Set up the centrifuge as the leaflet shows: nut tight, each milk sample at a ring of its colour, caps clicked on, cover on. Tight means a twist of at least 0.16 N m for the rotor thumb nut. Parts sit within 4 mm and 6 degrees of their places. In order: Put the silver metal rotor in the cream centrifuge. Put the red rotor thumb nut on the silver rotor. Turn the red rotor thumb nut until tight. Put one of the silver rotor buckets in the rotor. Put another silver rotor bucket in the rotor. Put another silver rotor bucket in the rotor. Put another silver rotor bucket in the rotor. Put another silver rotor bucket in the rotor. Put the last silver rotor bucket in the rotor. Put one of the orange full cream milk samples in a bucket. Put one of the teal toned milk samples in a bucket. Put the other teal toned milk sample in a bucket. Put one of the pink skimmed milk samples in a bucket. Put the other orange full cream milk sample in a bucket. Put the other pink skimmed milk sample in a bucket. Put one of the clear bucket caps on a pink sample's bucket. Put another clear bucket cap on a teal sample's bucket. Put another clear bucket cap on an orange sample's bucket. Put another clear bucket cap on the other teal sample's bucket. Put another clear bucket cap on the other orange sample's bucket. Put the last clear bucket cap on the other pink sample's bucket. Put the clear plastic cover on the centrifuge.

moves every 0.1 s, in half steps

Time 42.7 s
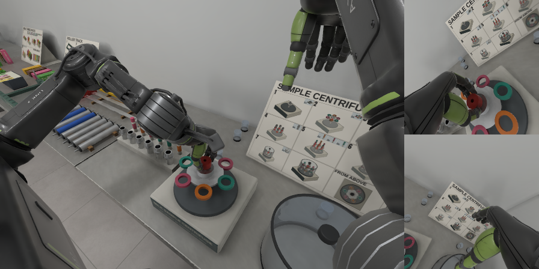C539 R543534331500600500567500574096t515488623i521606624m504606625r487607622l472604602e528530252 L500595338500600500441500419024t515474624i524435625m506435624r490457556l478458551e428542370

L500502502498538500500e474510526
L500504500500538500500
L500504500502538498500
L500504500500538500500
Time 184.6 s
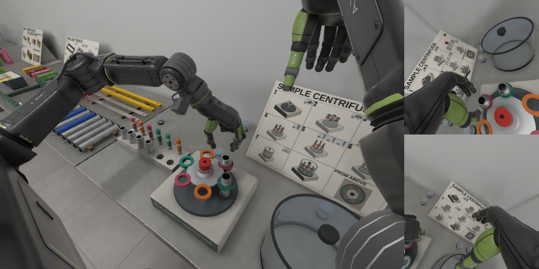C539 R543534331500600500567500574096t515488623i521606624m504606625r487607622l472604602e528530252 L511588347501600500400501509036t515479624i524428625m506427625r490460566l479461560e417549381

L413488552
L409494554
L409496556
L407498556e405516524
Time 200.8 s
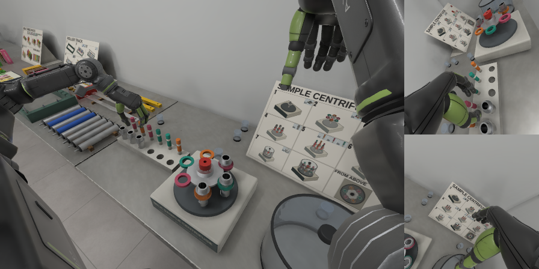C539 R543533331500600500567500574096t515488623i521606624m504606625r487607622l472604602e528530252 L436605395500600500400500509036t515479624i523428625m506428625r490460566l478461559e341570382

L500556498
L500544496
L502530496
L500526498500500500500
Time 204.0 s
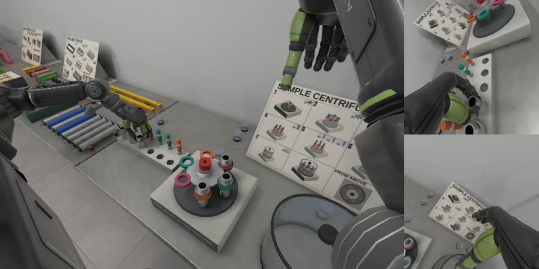C539 R543534331500600500567500574096t515488623i521606624m504606625r487607622l472604602e528530252 L436619395500600500400500509019t515471624i524439625m506435626r490460561l479460555e340573381

L498478498r500500497l500499498
L500468498
L500464498r500499498l500499498
L500462498
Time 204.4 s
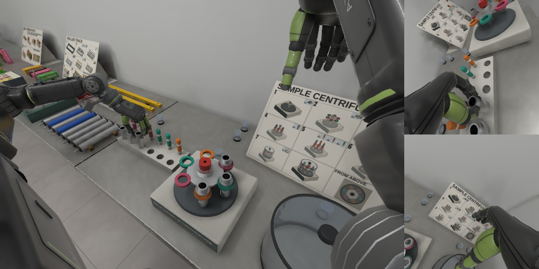C539 R543534331500600500567500574096t515488623i521606624m504606625r487607622l472604602e528530252 L436614395500600500400500509019t515471624i524439626m507435626r490460558l479459553e340572381

L500458496
L500448498t502481494i498510496r499499499l500499499
L500434500
L502418500e516474507
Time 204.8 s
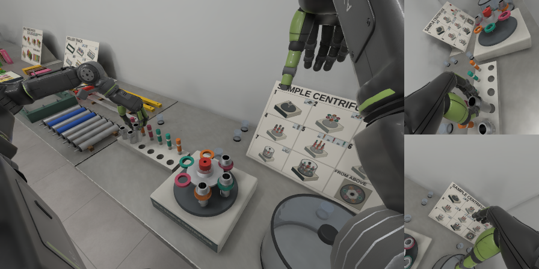C539 R543533331500600500567500574096t515488623i521606624m504606625r487607622l472604602e528530252 L436605395500600500400500509019t515471624i524439626m507435626r490459557l478459552e341570382

L506406498m499513494r500499499l500500499
L517404487
L533412476
L554434465
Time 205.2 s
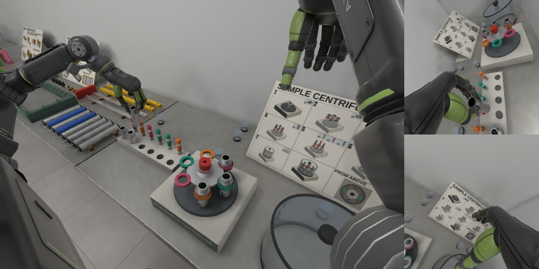C539 R543533331500600500567500574096t515488623i521606624m504606625r487607622l472604602e528530252 L440584393500600500400500509016t516470624i524441625m506438625r490458556l478458551e348564385

L571456455e563460518
L581478447t500481494r500499500
L583492443
L585500443
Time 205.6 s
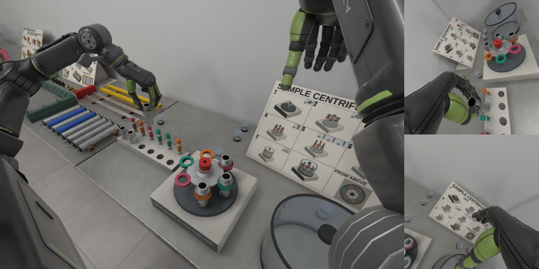C539 R543534331500600500567500574096t515488623i521606624m504606625r487607622l472604602e528531252 L456579383500600500400500509016t516470624i524441625m506438625r490457556l478458551e362556388

L585500445e579470507
L585496447
L583494447t499481494i498507498
L583496445
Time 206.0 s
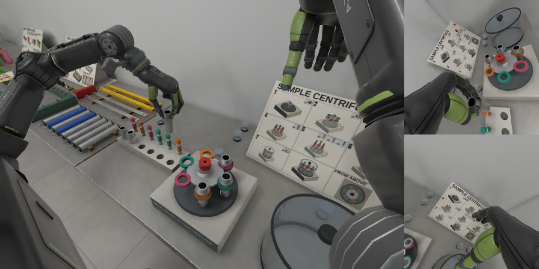C539 R543534331500600500567500574096t515488623i521606624m504606625r487607622l472604602e528531252 L475579371500600500400500509016t516470624i524441625m506438625r490457556l478458551e380550389

L583498445e585472489
L583498445
L581496447
L569496454
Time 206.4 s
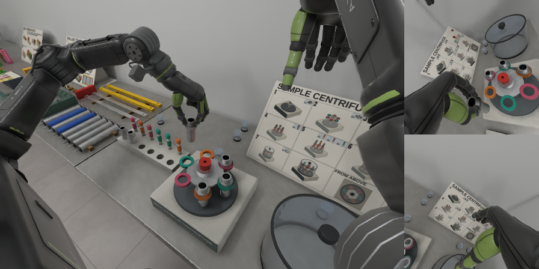C539 R543534331500600500567500574096t515488623i521606624m504606625r487607622l472604602e528530251 L493579360499600500400499509016t516470624i523441625m506438625r490457556l478458551e398545386

L556496462
L534508474e537494486
L517518485
L504518496t498481494
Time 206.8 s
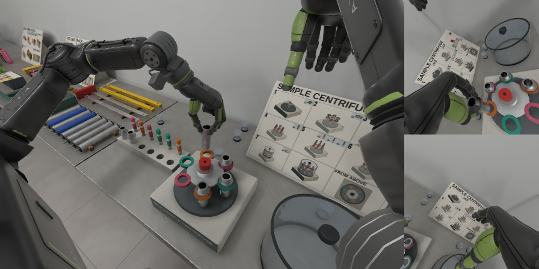C539 R543534331500600500567500574096t515488623i521606624m504606625r487607622l472604602e528530251 L502580354500600500400500509016t516470624i523441625m506438625r490457556l478458551e407544383

L498518500
L496514502
L496512502
L498506500
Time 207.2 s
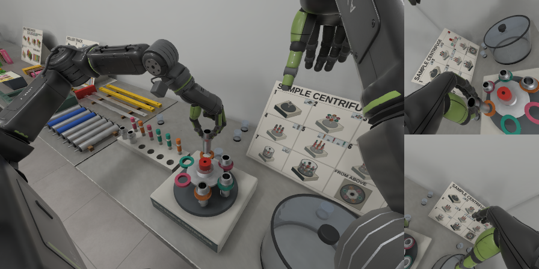C539 R543534331500600500567500574096t515488623i521606624m504606625r487607622l472604602e528530251 L502584354500600500400500509016t514471624i523442625m506438625r490457556l478458551e407546384

L498502500
hold
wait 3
L496498500
L494498500
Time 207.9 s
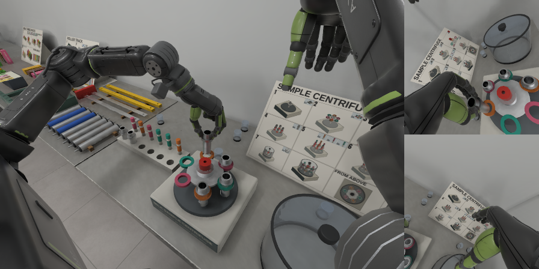C539 R543534331500600500567500574096t515488623i521606624m504606625r487607622l472604602e528530251 L502585354500600500400500509016t514471624i523442625m506438625r490457556l478458551e407546384

hold
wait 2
L498498498
L498500496500500498500
L498502496
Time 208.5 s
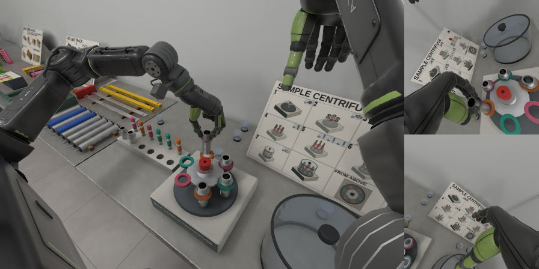C539 R543534331500600500567500574096t515488623i521606624m504606625r487607622l472604602e528530251 L502585354501600500400501509016t514471624i523442625m506438625r490457556l478458551e407546384

L498502496500500496500
hold
L496500498500500498500
L496500496500500498500
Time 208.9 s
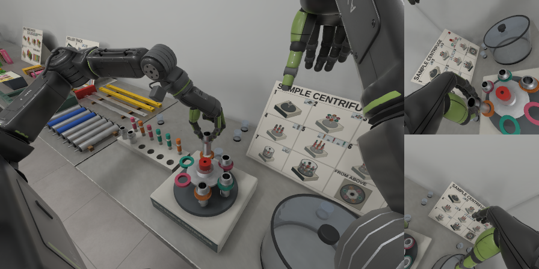C539 R543534331500600500567500574096t515488623i521606624m504606625r487607622l472604602e528530251 L502586354502600500400502509016t514471624i523442625m506438625r490457556l478458551e406547384

L498502496500500496500
L498504498
L496506498
L496508498
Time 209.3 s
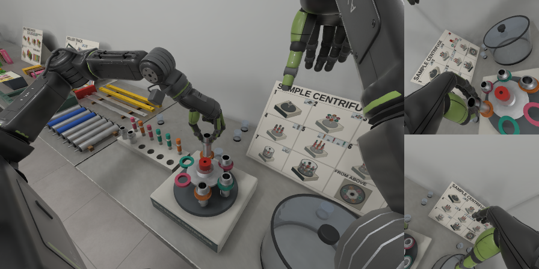C539 R543534331500600500567500574096t515488623i521606624m504606625r487607622l472604602e528530251 L502587353504600500400504509016t514471624i523442625m506438625r490457556l478458551e406548385

L498508500
L498506500
L498506500
hold
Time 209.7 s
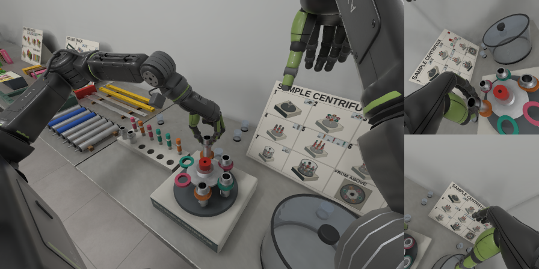C539 R543534331500600500567500574096t515488623i521606624m504606625r487607622l472604602e528530251 L502589353504600500400504509016t514471624i523442625m506438625r490457556l478458551e406548385

hold
hold
L498504498
L498514498
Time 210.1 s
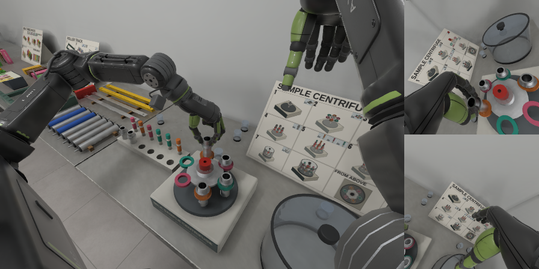C539 R543534331500600500567500574096t515488623i521606624m504606625r487607622l472604602e528530251 L502590353504600499400504509016t514471624i523442625m506438625r490457556l478458551e406549385

L498524498
L498526500e498508502
L498526500
L496522498
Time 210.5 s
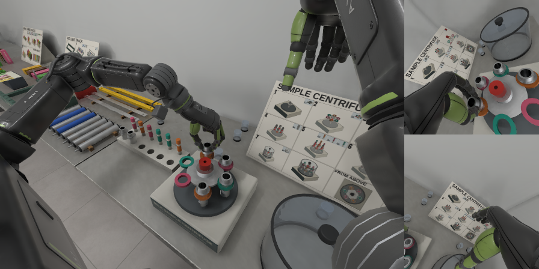C539 R543534331500600500567500574096t515488623i521606624m504606625r487607622l472604602e528531252 L502596353504600500400504509016t514471624i523442625m506438625r490457556l478458551e406551386

L496516498
L498514500
L498510500
L498508498
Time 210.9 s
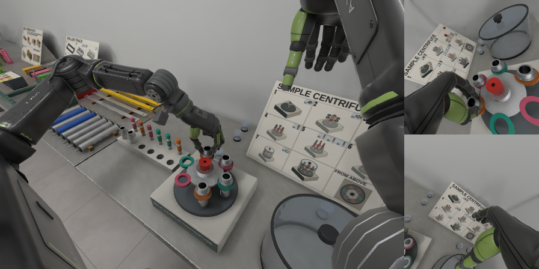C539 R543534331500600500567500574096t515488623i521606624m504606625r487607622l472604602e528530252 L502599353504600499400504509016t514471624i523442625m506438625r490457556l478458551e406552387

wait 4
L498500500t500485496i500504499m500509496
Lt500495499i500501500m500503499
Lt500501500i500499500m500499500
Lt500503500i499497500m500497500
Lt500505500i500495500m500495500
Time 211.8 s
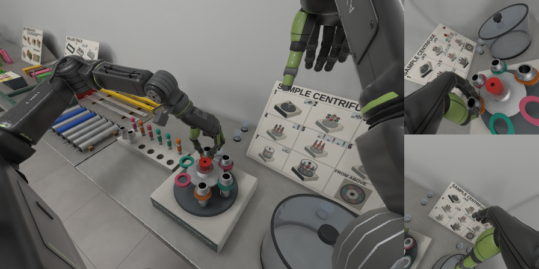C539 R543534331500600500567500574096t515488623i521606624m504606625r487607622l472604602e528530252 L502600353504600499400504509021t514473624i523439625m506436625r490457556l478458551e406553387

Lt500508500i500487500m500491500r500501502l500501504
Lt501507500i501489500m500491500r500502506l500501503
Lt501503500m500495500r500501504l501502506
Lt501500500m500499500r500501503l501500503
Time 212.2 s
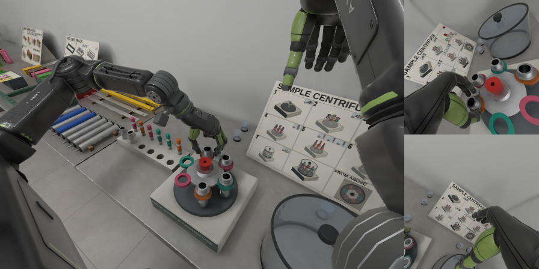C539 R543534331500600500567500574096t515488623i521606624m504606625r487607622l472604602e528530252 L502600353504600499400504509037t515480624i523428625m506427625r490459561l478460554e406553387

Lr500500502l500500503
Lt500499500l500500502
Lr500500502
L496494498r500500502
L496484498r500500502l500500501
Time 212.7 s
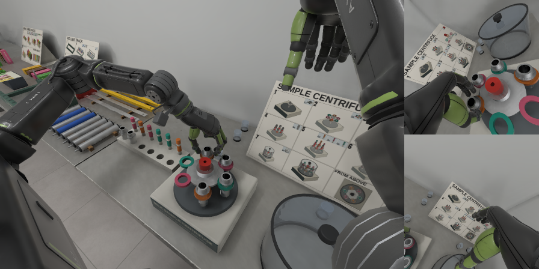C539 R543534331500600500567500574096t515488623i521606624m504606625r487607622l472604602e528530252 L502599353504600499400504509036t515479624i524428625m506428625r490459564l478460558e406553387

L496472500r500500502
L492458504
L485450509r500501501l501501501
L459462525e458488509
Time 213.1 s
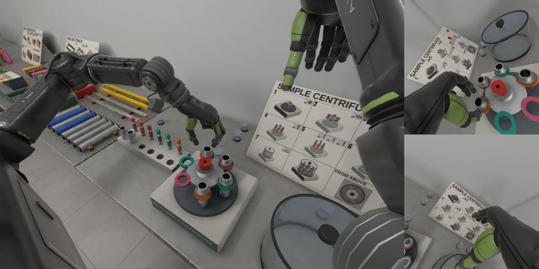C539 R543534331500600500567500574096t515488623i521606624m504606625r487607622l472604602e528530252 L500591355504600500400504509036t515479624i524428625m506428625r490460566l479461559e404550386

L434482540
L417492549
L413496552498500502500
L413496552e412516510
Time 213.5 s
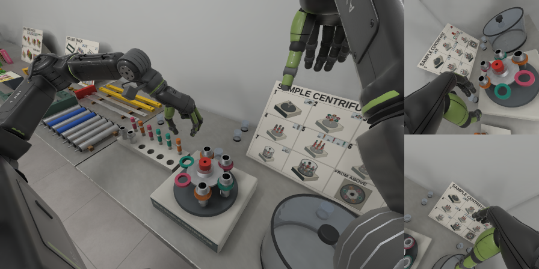C539 R543534331500600500567500574096t515488623i521606624m504606625r487607622l472604602e528530251 L482589366504600499400504509036t515479624i524428625m506428625r490460566l479461560e387552390

L413498554500500504500
L413498554
L413500556
L415498555
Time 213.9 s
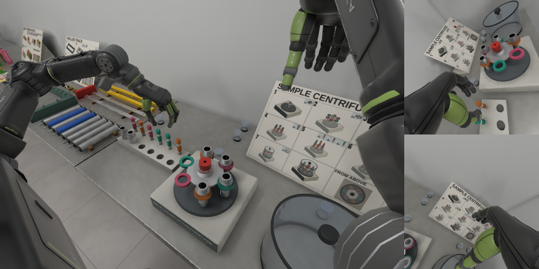C539 R543534331500600500567500574096t515488623i521606624m504606625r487607622l472604602e528530251 L464590378503600499400503509036t515479624i524428625m506428625r490460566l479461560e368557390

L415498555500500502500
L415500553e429520480
L417500553500500504500
L415496551
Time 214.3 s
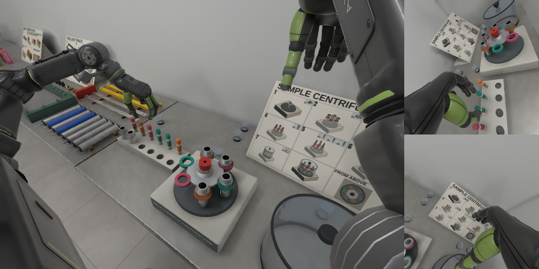C539 R543533331500600500567500574096t515488623i521606624m504606625r487607622l472604602e528530252 L446590390502600499400502509036t515479624i524428625m506428625r490460566l479461560e352563386

L413498550
L415506549
L421520549502500502500
L442548536
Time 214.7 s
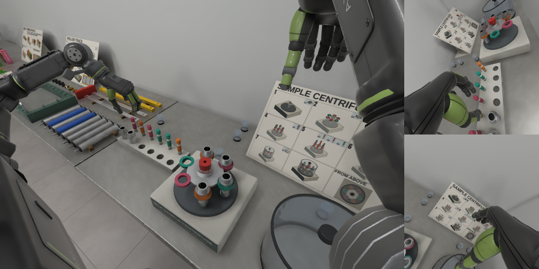C539 R543533331500600500567500574096t515488623i521606624m504606625r487607622l472604602e528530252 L428593400501600500400501509036t515479624i524428625m506428625r490460566l479461560e339568381

L465574518500500502500
L482580505
L494570500
L500554498
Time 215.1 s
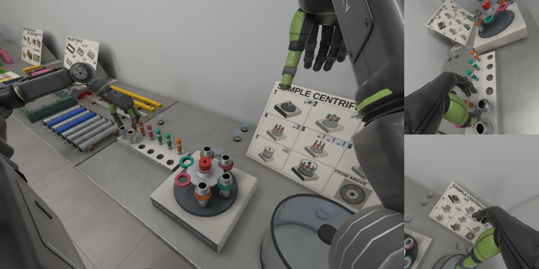C539 R543534331500600500567500574096t515488623i521606624m504606625r487607622l472604602e528530252 L425609402500600499400500509036t515479624i524428625m506428625r490460566l479461560e334573377

L500544496
L500534496
L500528498
L502524498
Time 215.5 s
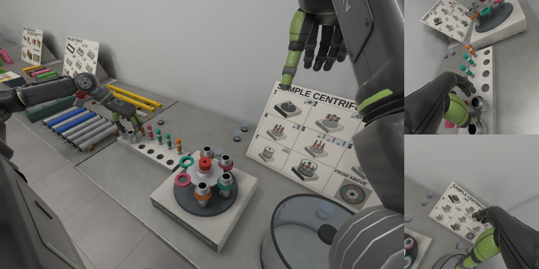C539 R543533331500600500567500574096t515488623i521606624m504606625r487607622l472604602e528530252 L425617402500600500400500509036t515479624i524428625m506428625r490460566l479461560e333574377

L502520498
L502510498
hold
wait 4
L502496496
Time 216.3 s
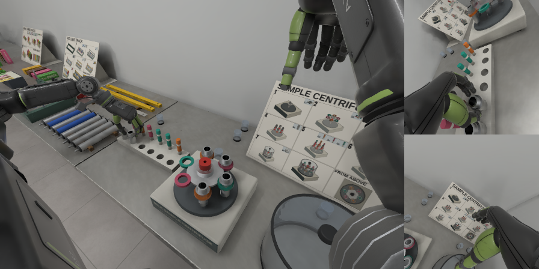C539 R543533331500600500567500574096t515488623i521606624m504606625r487607622l472604602e528530252 L425619402500600500400500509036t515479624i524428625m506428625r490460566l479461560e333575377

hold
hold
hold
Lt500495500i500504500m500504500
hold
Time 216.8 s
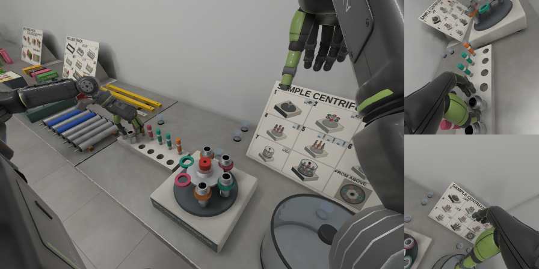C539 R543533331500600500567500574096t515488623i521606624m504606625r487607622l472604602e528530252 L425619402500600500400500509035t515478624i524428625m506428625r490460566l479461560e333575377

Lt500495500i500504500m500504500
Lt500496500i500504500m500504500
Lt500496500i500504500m500504500
Lt500496500i500504500m500504500
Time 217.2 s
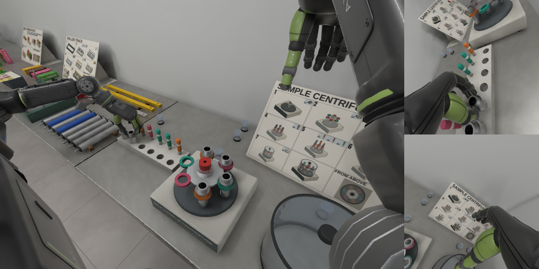C539 R543533331500600500567500574096t515488623i521606624m504606625r487607622l472604602e528530252 L425619402500600500400500509023t515472624i524434625m506434625r490460566l479461560e333575377

Lt500496500i500504500m500504500
Lt500501500i500504500m500504500
Lt500499499i499500500m501500500
Lt501490497i499502499m500502499r500500499l500500499
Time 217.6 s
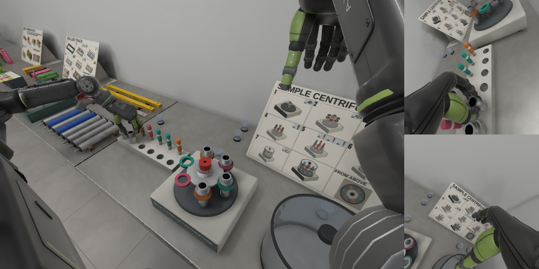C539 R543533331500600500567500574096t515488623i521606624m504606625r487607622l472604602e528530252 L425619402500600500400500509021t515473625i524437625m506437625r490460566l479461560e333575377

Lt502481495i499505498m500505498r500500497l500500497
Lt502479493i499509497m500508496l501500497
Lt501481494i499510497m500509496r500500497
L500492498i499511497r500500497l501499497
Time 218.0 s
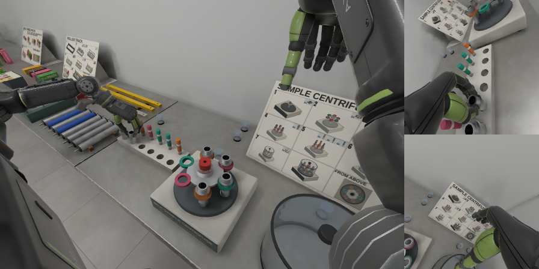C539 R543534331500600500567500574096t515488623i521606624m504606625r487607622l472604602e528530252 L425619402500600500400500509017t516468624i524436625m506436625r490460563l479461557e333575377

L500480498
L500470496r500500497
L500466496r500500497l500500498
L502464496
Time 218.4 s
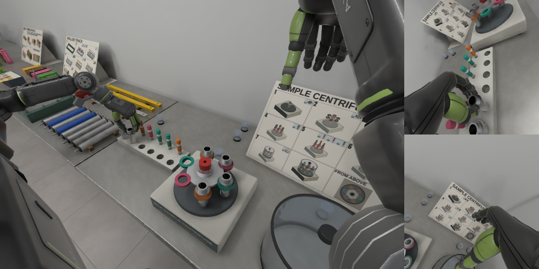C539 R543533331500600500567500574096t515488623i521606624m504606625r487607622l472604602e528530252 L425614402500600500400500509017t515468624i525437625m506436625r490460559l479460554e333574377

L502460498
L502450498t502482494i498509497r500499498l500499498
L502436500e510482505
L502422498
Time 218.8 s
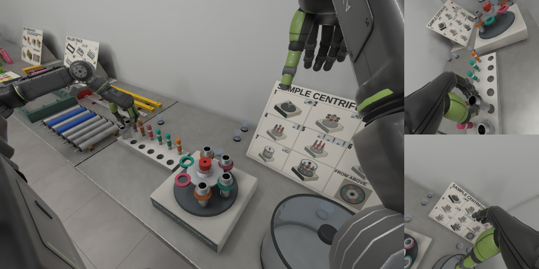C539 R543533331500600500567500574096t515488623i521606624m504606625r487607622l472604602e528530252 L426604402500600500400500509017t515468624i524437625m506436625r491459557l479460552e335572378

L502408496r499498499l500499499
L507404486
L520406469
L537424452e535466516
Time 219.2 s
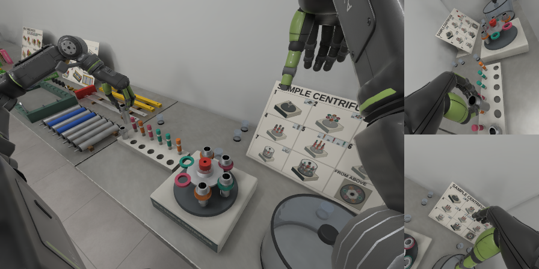C539 R543534331500600500567500574096t515488623i521606624m504606625r487607622l472604602e528530251 L427587401501600500400501509017t515468624i524437625m506436625r490458556l478459551e340567381

L552450435
L561474424
L567488418
L567498418
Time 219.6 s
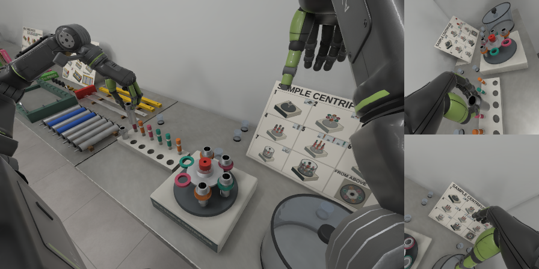C539 R543533331500600500567500574096t515488623i521606624m504606625r487607622l472604602e528531252 L440578385500600500400500509017t515468624i524437625m506436625r490458556l478459551e348561384

L567498418e553466517
L565496418
L565496418
L563500418e571464508
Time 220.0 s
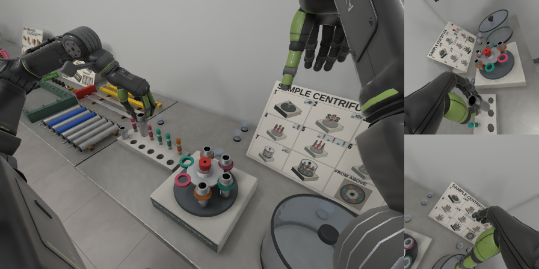C539 R543534331500600500567500574096t515488623i521606624m504606625r487607622l472604602e528530251 L455578367500600500400500509017t515468624i524437625m506437625r490458556l478459551e361553388

L565498420
L567496420
L567494420e588456490
L565496422500500500500
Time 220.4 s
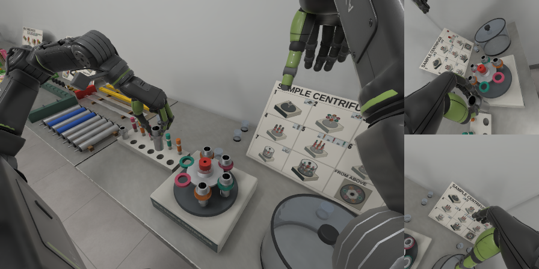C539 R543534331500600500567500574096t515488623i521606624m504606625r487607622l472604602e528530252 L469578350500600500400500509017t515468624i524437625m506437625r490458556l478459551e379544387

L563498422
L559498424
L552496435e570470471
L539502451
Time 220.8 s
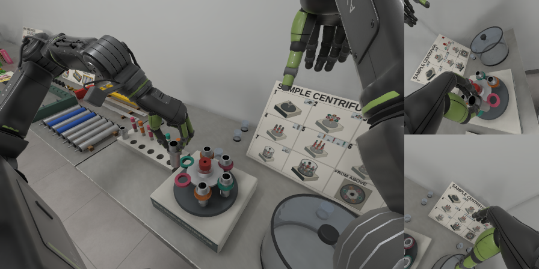C539 R543534331500600500567500574096t515488623i521606624m504606625r487607622l472604602e528530252 L482578335499600500400499509017t515468624i524437625m506437625r490458556l478459551e397537382

L520514471
L507522488
L500522496
L496518500
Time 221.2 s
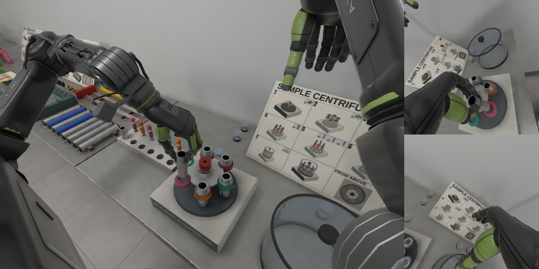C539 R543533331500600500567500574096t515488623i521606624m504606625r487607622l472604602e528530252 L486582331500600500400500509017t515468624i524437625m506437625r490458556l478459551e401537381

L496516498
L498510498
hold
hold
